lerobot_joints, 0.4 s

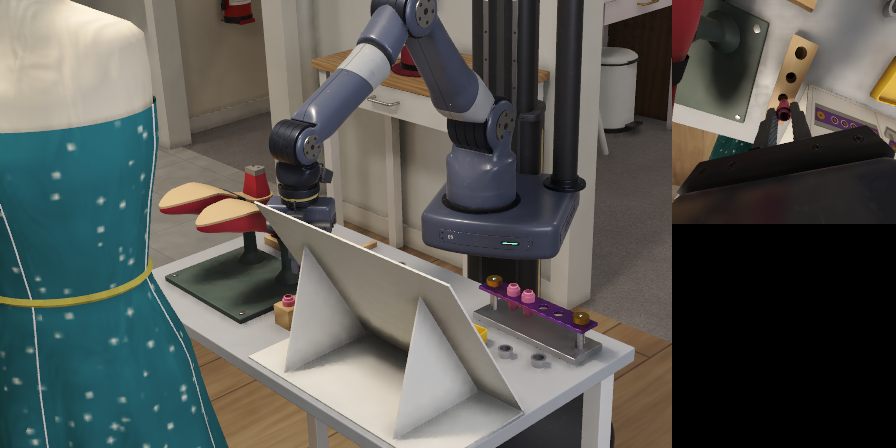R joints 20 46 68 0 66 -29, 563 -186 899, 0 0 -100, -16 99 0, 21. Torso joints 455. Camera 2017 480 1663, -85 -35 -40, -36 93 -6
{"j1.pos": 20.2, "j2.pos": 45.9, "j3.pos": 67.8, "j4.pos": -0.3, "j5.pos": 66.4, "j6.pos": -29.4, "grip.pos": 19, "t1.pos": 455.0}

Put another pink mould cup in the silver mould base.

{"j1.pos": 19.0, "j2.pos": 42.7, "j3.pos": 67.1, "j4.pos": 0.0, "j5.pos": 70.0, "j6.pos": -30.3, "grip.pos": 14, "t1.pos": 455.0}
